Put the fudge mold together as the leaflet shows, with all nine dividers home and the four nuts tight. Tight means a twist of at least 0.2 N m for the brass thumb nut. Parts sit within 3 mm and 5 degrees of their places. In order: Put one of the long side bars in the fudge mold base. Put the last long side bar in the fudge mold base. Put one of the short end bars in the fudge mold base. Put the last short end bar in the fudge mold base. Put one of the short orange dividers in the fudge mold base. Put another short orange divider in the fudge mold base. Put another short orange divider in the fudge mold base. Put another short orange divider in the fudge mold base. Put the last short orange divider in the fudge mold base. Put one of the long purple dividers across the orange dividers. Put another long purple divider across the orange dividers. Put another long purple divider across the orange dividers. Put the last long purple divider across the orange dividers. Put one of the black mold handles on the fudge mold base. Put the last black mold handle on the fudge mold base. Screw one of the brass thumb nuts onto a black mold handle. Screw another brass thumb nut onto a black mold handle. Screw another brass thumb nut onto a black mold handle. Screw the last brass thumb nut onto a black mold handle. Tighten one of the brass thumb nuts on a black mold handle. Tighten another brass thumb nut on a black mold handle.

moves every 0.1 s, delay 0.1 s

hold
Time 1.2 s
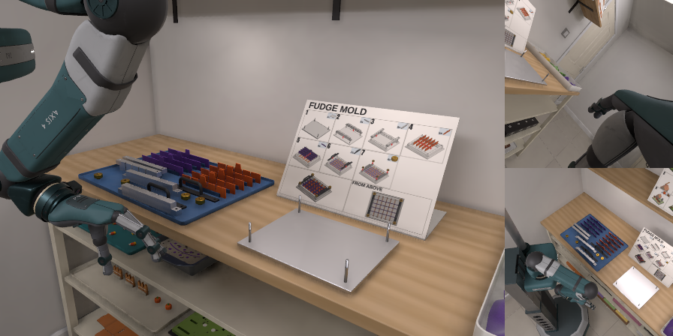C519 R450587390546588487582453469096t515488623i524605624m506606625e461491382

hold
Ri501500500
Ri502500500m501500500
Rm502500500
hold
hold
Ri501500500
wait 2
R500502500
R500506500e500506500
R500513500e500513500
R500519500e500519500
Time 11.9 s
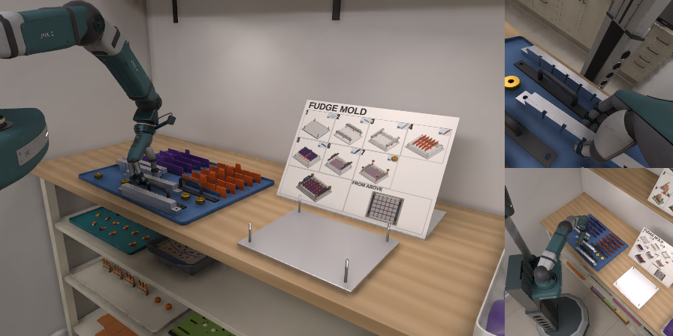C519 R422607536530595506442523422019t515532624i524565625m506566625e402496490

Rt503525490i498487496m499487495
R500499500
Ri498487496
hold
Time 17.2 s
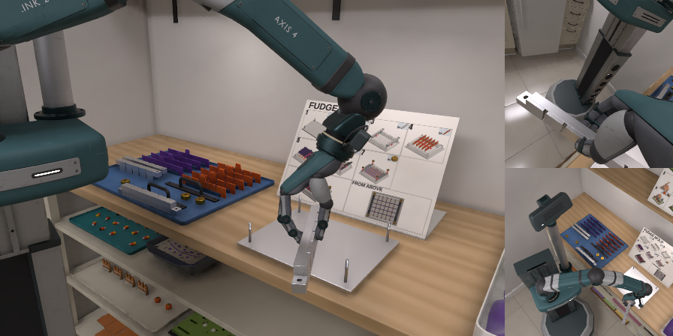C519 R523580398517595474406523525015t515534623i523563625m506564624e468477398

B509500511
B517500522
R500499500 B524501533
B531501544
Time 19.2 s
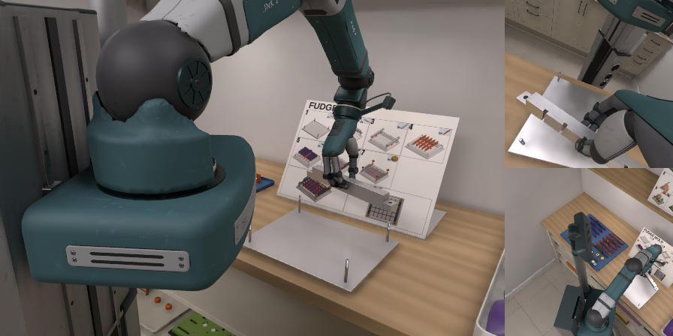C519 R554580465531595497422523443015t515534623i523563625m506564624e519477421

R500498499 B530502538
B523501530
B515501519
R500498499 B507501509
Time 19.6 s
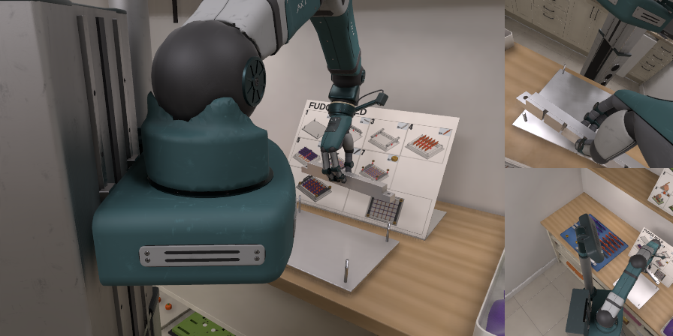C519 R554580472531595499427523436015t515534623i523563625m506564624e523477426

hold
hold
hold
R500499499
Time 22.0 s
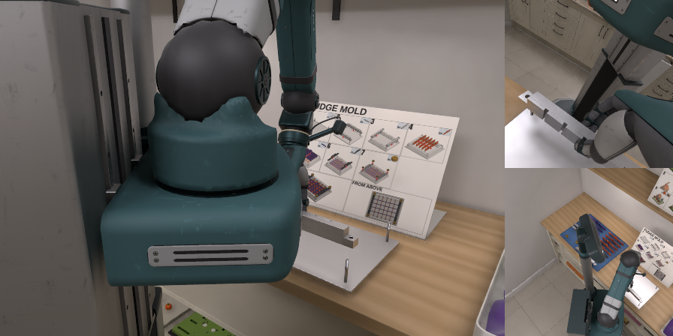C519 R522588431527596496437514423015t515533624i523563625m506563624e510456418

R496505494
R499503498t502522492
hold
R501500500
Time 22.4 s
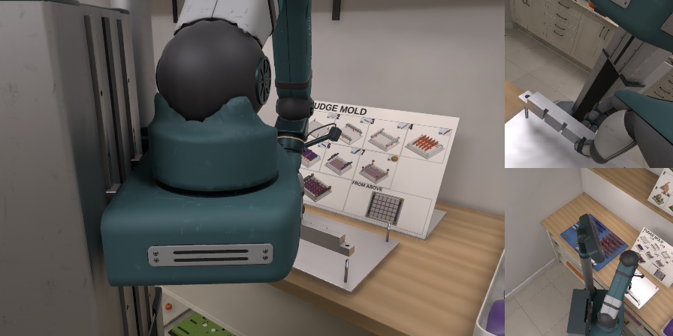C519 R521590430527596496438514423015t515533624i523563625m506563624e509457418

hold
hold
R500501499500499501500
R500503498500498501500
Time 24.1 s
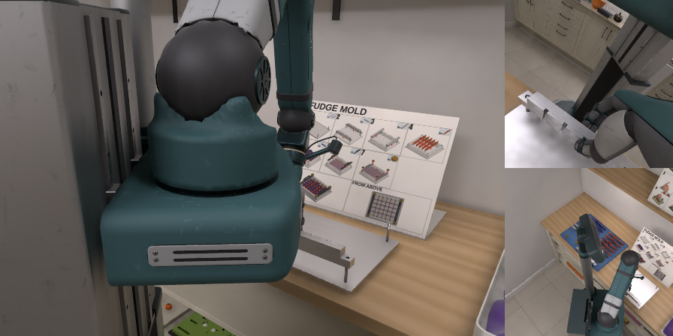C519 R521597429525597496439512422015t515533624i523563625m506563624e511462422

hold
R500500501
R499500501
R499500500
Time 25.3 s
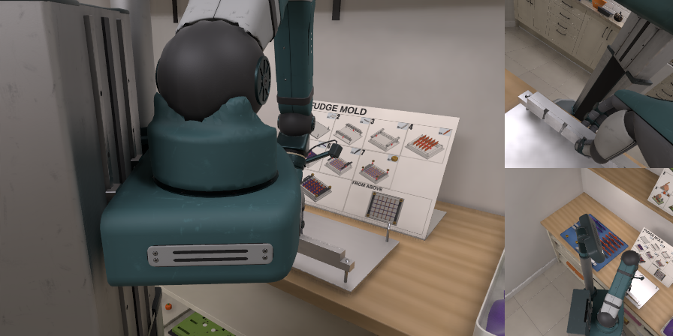C519 R521598429525597496439512422015t515533624i523563625m506563624e511463423

R499499500
hold
hold
hold
R499505499
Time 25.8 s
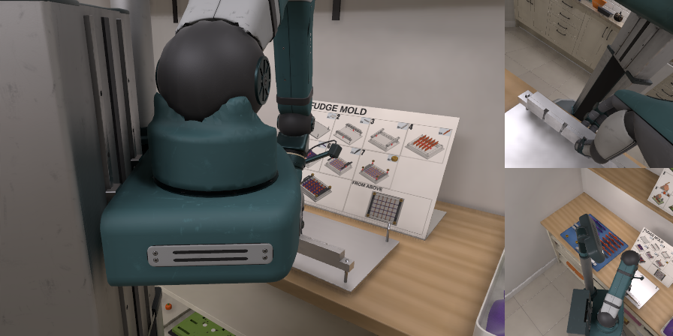C519 R521598429525597496439513422015t515533624i523563625m506563624e511463423

R499511499
R500512499
R500510500
R500508500
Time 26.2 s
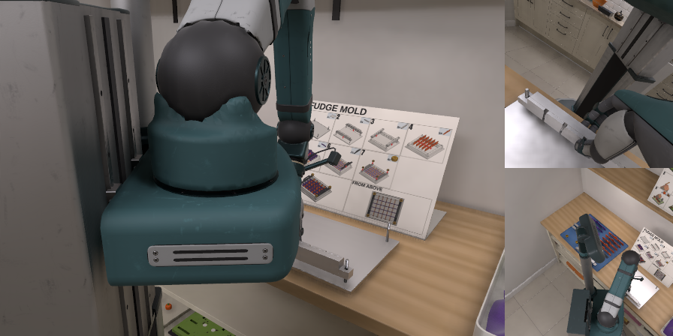C519 R521603429525597496439512421015t515533624i523563625m506563624e512467425

R500506500
hold
R500500499
hold
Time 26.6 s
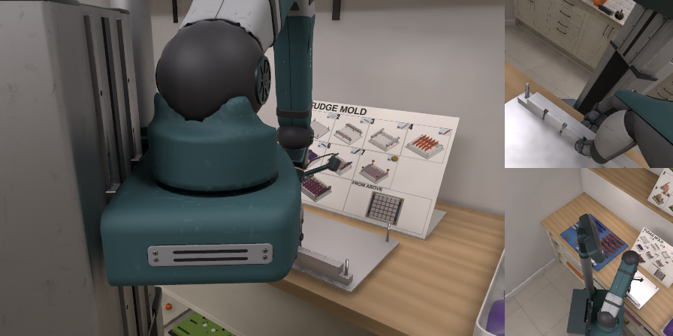C519 R521605429525597496439513422015t515533624i523563625m506563624e512469426

hold
R500500500t501516495i499490497m500492497
Rt500506499i500496499m500497499
R500499499t500499500i500501500m500501500
Rt500497500i500503500m500503500
Rt500497500i500504500m500504500
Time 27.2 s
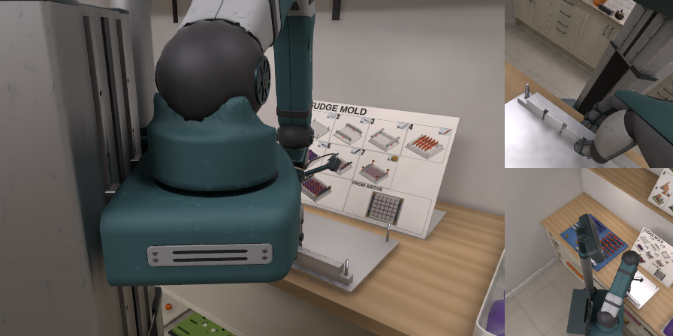C519 R521605429525597496439513422019t514531624i523564625m506564625e512469426

hold
Ri500501500m500501500
R500500500t500497500
Ri500501500m500500501
Rt501497500m500501501
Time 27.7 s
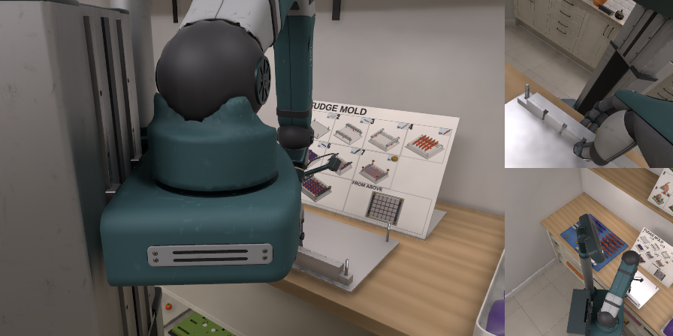C519 R521605429525597496439513422024t514528624i523567625m506567624e512469426

R500499500
R500494500
R500488499
R500481499
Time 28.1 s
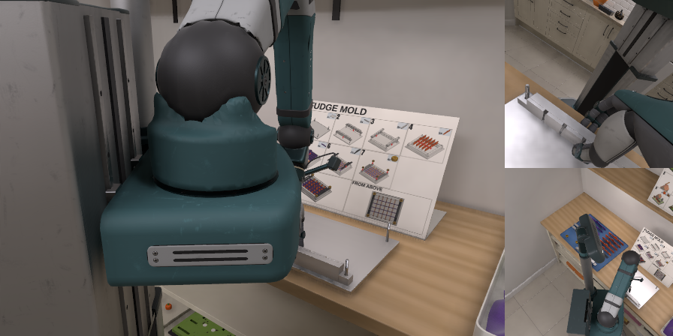C519 R521603429525597496439513421027t515526624i523568625m506568625e512467425

R501477500
R500483500
hold
hold
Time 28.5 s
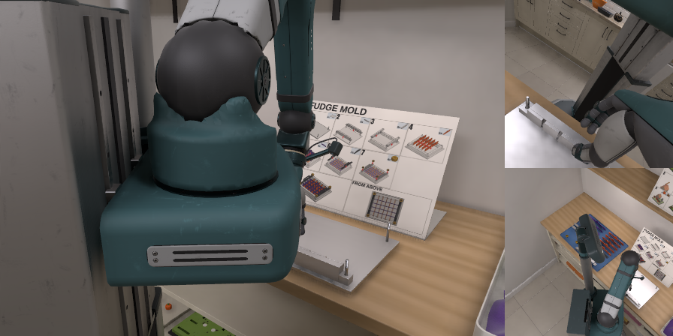C519 R521596429525597497439513422027t515526624i523568625m506568625e511462421

hold
R494491503500497501500
R486483507500493501500
R470480514500486501500
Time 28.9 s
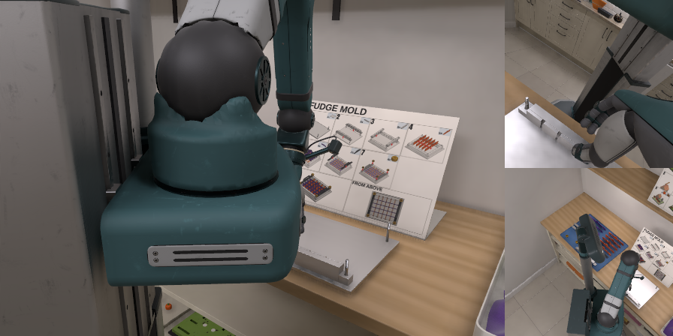C519 R519594430524597497442512420027t515526624i523568625m506568625e508459421

R457482520500481502500
R451484524500478502500
R450486525500478503500
R451487525500479503500
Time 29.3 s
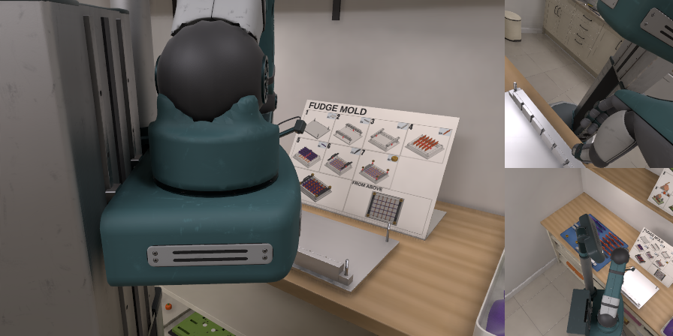C519 R501586439522597504465511407027t515526624i523568625m506568625e491456421

R452488525499480503500
R453489524499481503500
R455489523499483503500
R463490519500486503500
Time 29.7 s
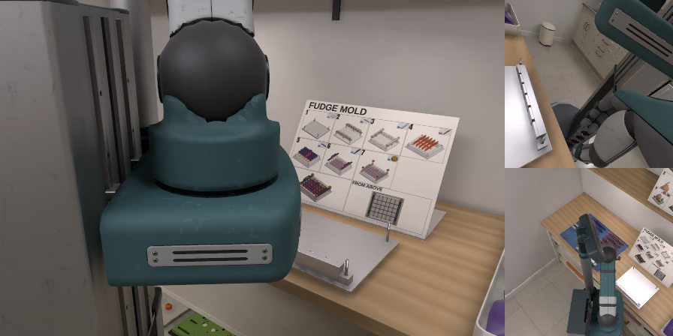C519 R479581449517598508493509401027t515526624i523568625m506568625e476458421

R474492514500490502500
R487495507
hold
hold
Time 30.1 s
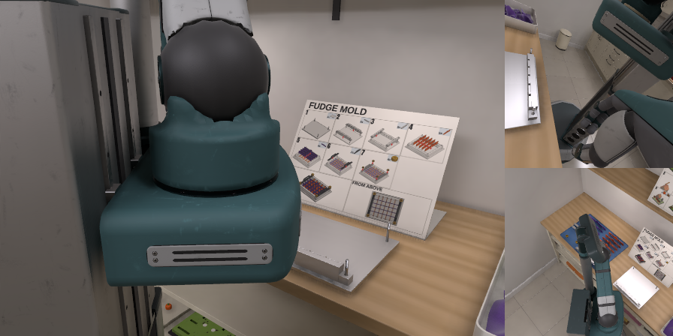C519 R469579454514599509505509400027t515526624i523568625m506568625e472458420

hold
R501500500
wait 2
R501500500
hold
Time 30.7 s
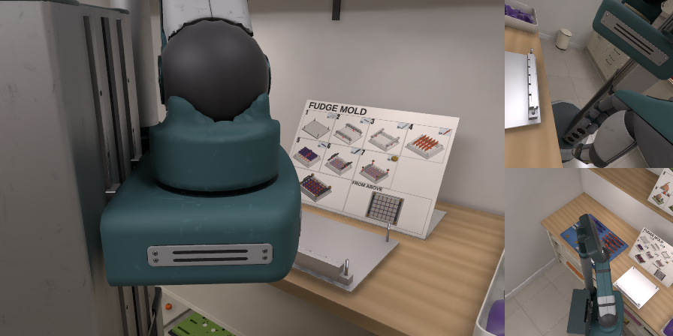C519 R470579454514599509504509400027t515526624i523568625m506568625e472458420

hold
R500500500
hold
B499500498
B496500491
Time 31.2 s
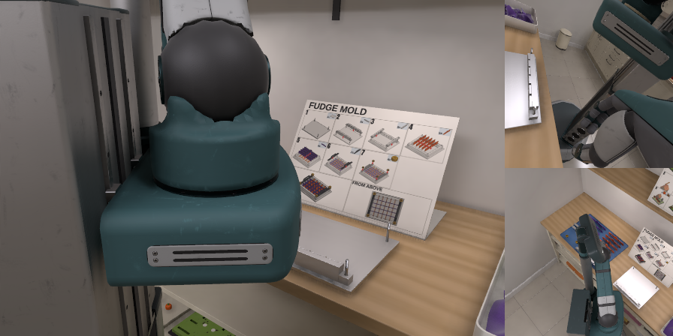C519 R470579454514599509504509400027t515526624i523568625m506568625e472458421

B490500483
B485500475
B480500469
B475501462
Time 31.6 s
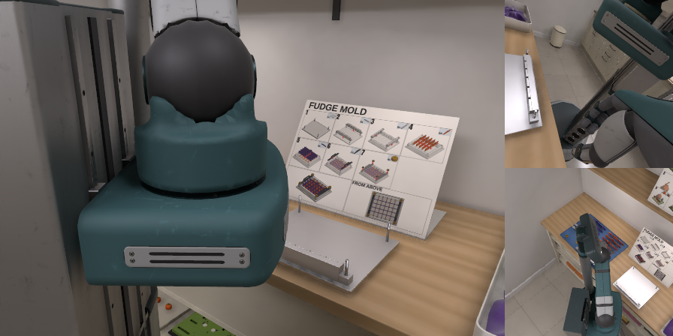C519 R473579454514599508495509401027t515526624i523568625m506568625e472458420

B470501454
R500500500 B466501449
R500500500 B463501443
B460501436
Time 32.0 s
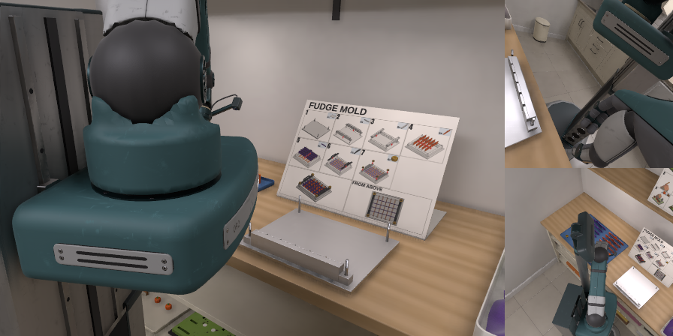C519 R476579454515599506478509403027t515526624i523568625m506568625e470458421

B457502429
B455502424
B454502421
R500500500 B454502420
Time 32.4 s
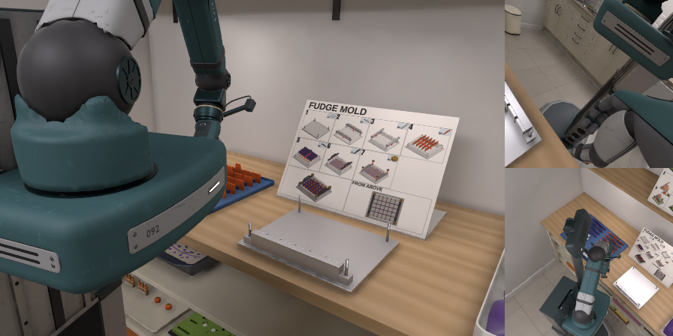C519 R479579452516599502457509410027t515526624i523568625m506568625e466458422

B454502417
B455503418
B455503419
B457502423
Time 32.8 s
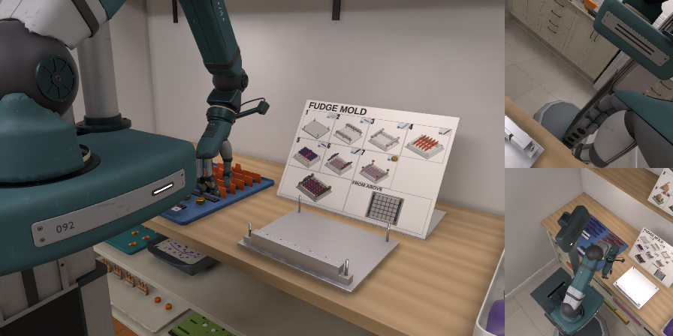C519 R483579450516599498437509423027t515526624i523568625m506568625e462458423

B460502428
B463502431
B466502438
B471501446
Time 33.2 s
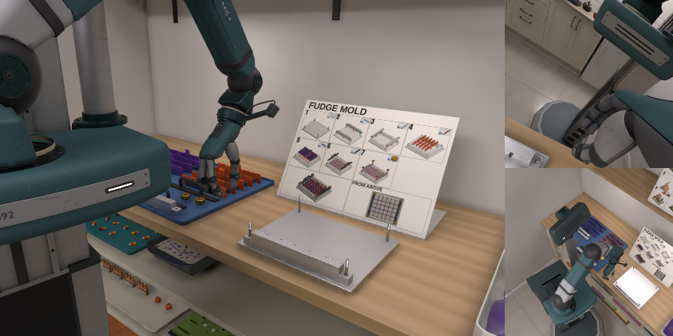C519 R485579447515599495423509437027t515526624i523568625m506568625e460458425

B475501455
B480501462
B484501470
B490500481
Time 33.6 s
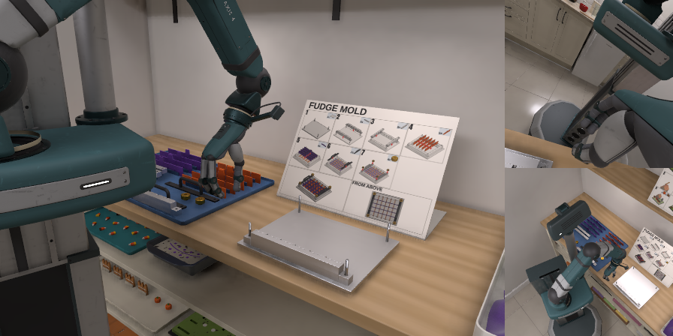C519 R486579445515599493416509446027t515526624i523568625m506568625e459458426

R499500500 B495500491
R499500501 B494500501
B483500512
B469500526
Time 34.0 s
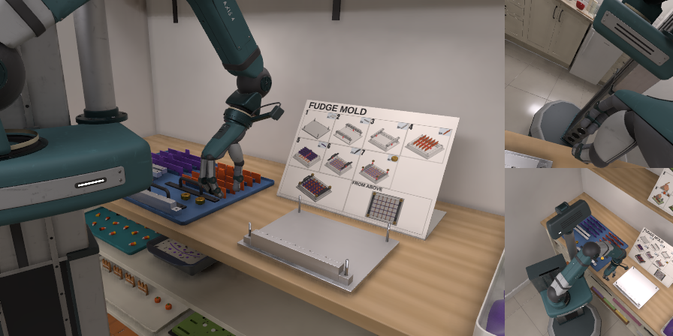C519 R485579448515599493416509446027t515526624i523568625m506568625e457459430

B456499541
B446497551
R498499501500499500500 B439497556
B437497555
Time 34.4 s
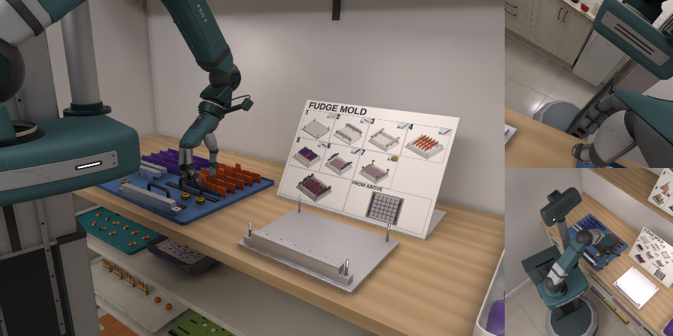C519 R464579476515599495424509436027t515526624i523568625m506568625e439458454

B438497554
R500500500 B443497551
B452497543
B465498532
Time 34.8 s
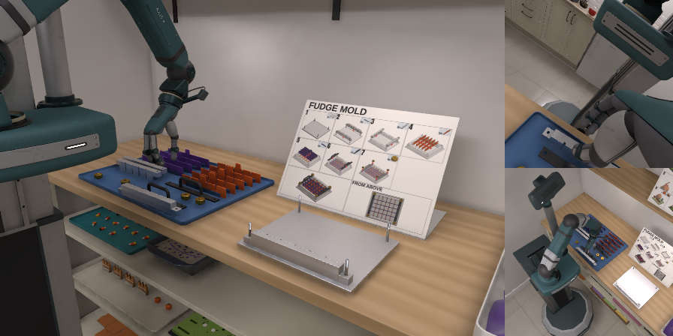C519 R437579504516599497434509425027t515526624i523568625m506568625e416459478

B479499517
R503500496
hold
hold
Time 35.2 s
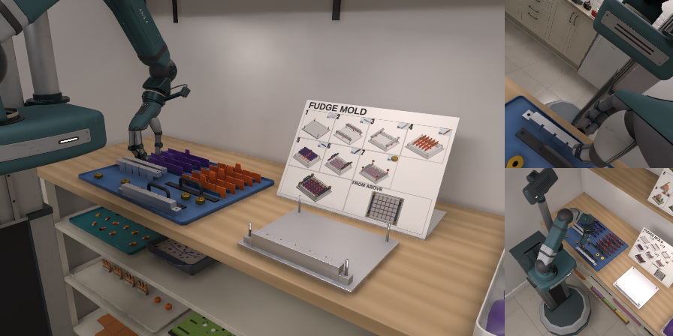C519 R431579509516599498437509423027t515526624i523568625m506568625e411458483

hold
hold
R498502498
R496506496
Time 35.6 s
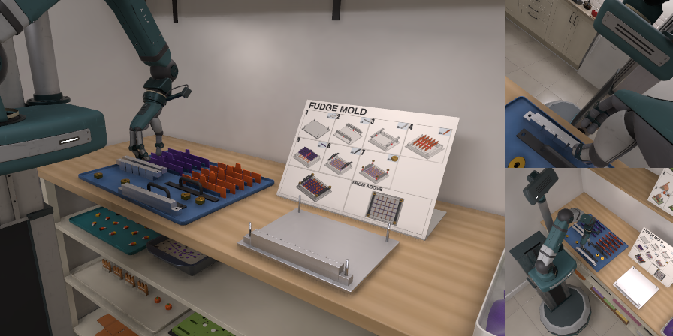C519 R431579509516599498437509423027t515526624i523568625m506568625e411458483

R493519494500499500500
R491532493
R491537493499499500500
R493533495t500501500i500501500m500499500
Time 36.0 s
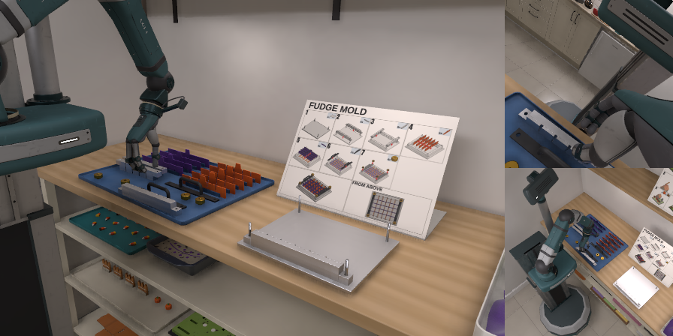C519 R428590506516599497438508422027t515526624i523568625m506568625e411464487

R496522497i500499500
R498512498
R499505499
Rm500501500
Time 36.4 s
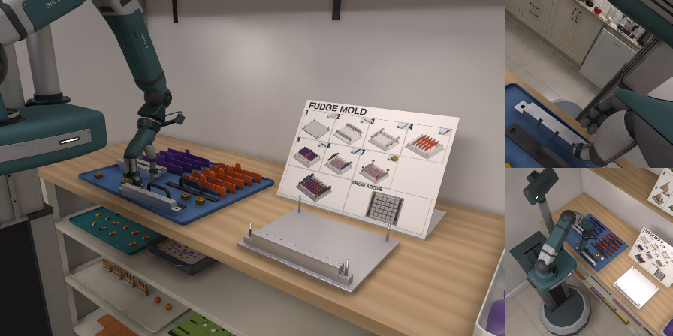C519 R427597505516599497438508422025t515527624i523567625m506567625e412468489

hold
Rt500499500
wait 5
R500506500
R500512500501500500500
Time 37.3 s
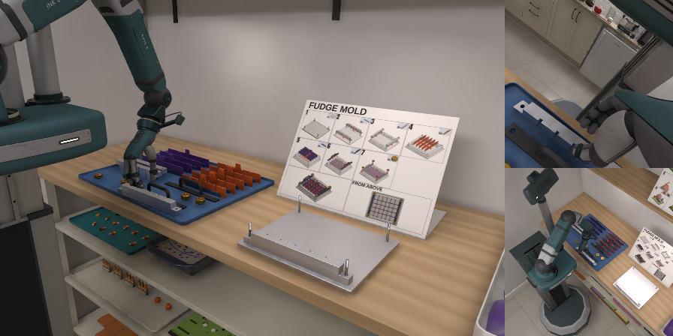C519 R427597505516599497438508422027t515526624i523567625m506568625e412469490

R500515500
R500514500
R500512500
R500511500t500505500i500496500m500495500
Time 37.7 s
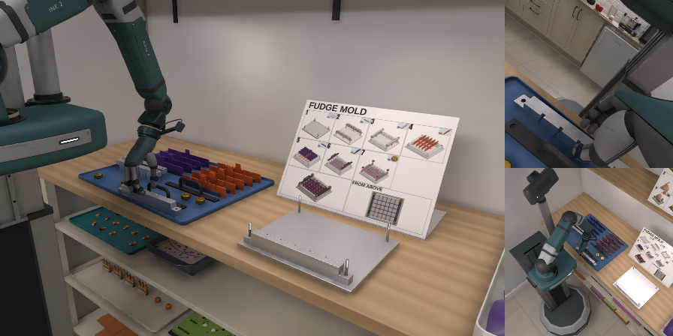C519 R427603505517599498438509422027t515526624i523567625m506568625e413473492

R500508500
Rt500505500m500495500
Rt500504500i500501500m500499500
R500499499t500504500
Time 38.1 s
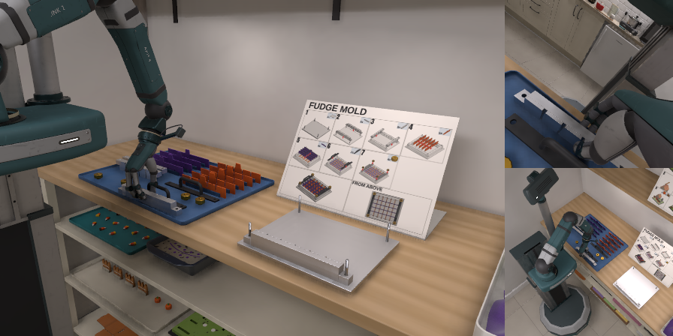C519 R427606506517599498438509422019t515530624i524564625m506564626e414475493

Rt500504499i500498500m500497499
Rt501514495i499492498m500491496
Rt503523491i499487496m500487494
Rt503525490i498488496m499486494
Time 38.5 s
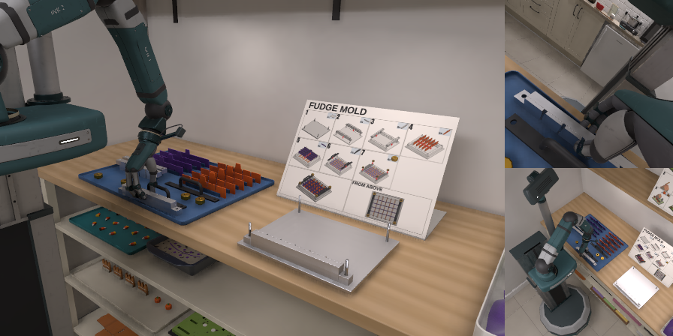C519 R427606505517599498438509422016t515532624i523563625m506563625e414474492

R500498500t503525490i498488496m499486494
R499493500
R499486500
R499478499
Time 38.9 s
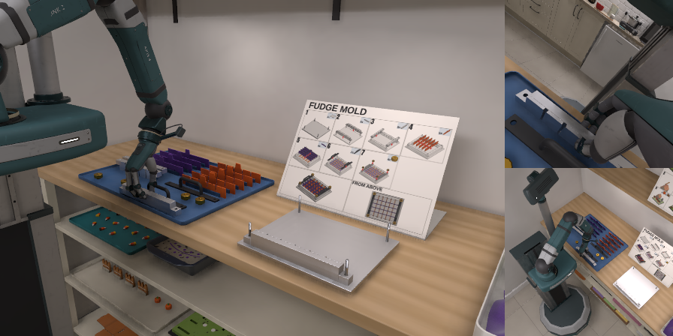C519 R427604505517599498438509422014t516533624i523563625m506562625e413472492

R499472500500500500500
R500466500
R501462501
R501460501
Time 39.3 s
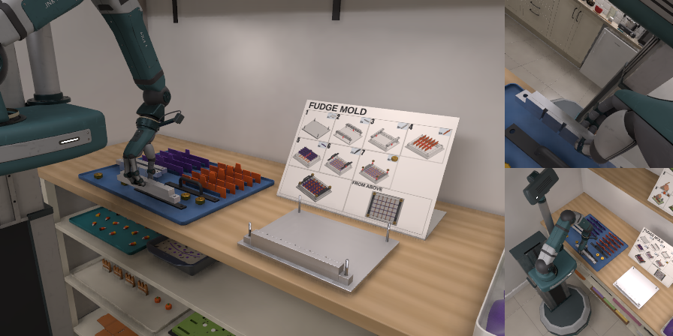C519 R427592505517599498438509422014t516533624i523563625m506562625e411463486

R501462500
R500475500
hold
hold
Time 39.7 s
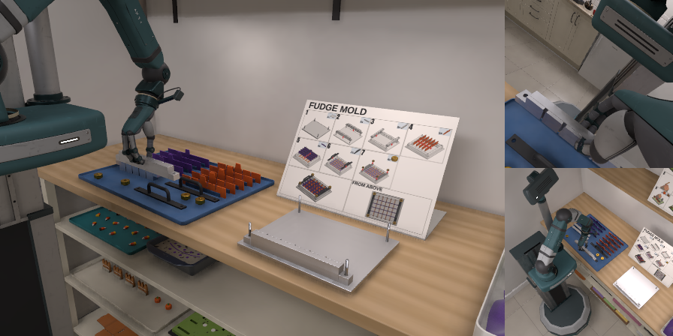C519 R427580505517599498438509422014t516533624i523563625m506562625e408456482

hold
hold
hold
R500495500
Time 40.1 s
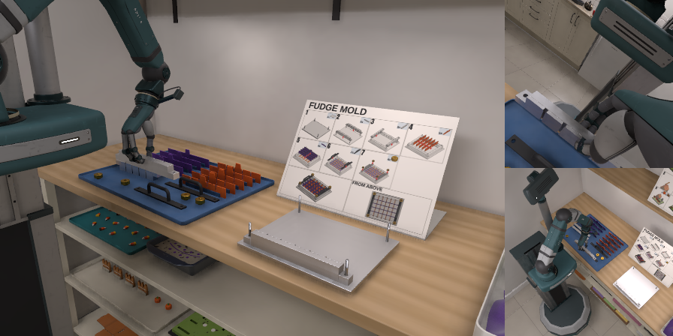C519 R427580506517599498438509422014t516533624i523563625m506562625e409457482

R500492501500501499500
R500492503501504496500
R500495502501504496500
R500498501
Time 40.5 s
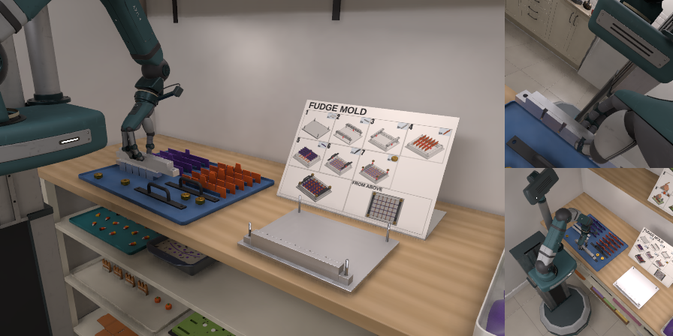C519 R427578507520598498436512424014t516533624i523563625m506562625e408455481

hold
hold
hold
hold
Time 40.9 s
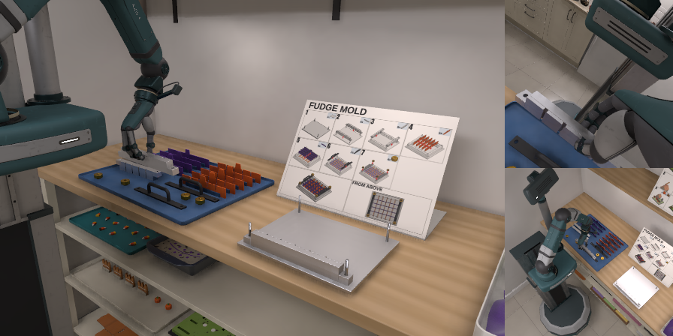C519 R427578507520598498435512425014t516533624i523563625m506562625e408455481

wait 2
R504498497499502500500
R508498493499505499500t502524490
R515498489499509498500
R519498486499512497500
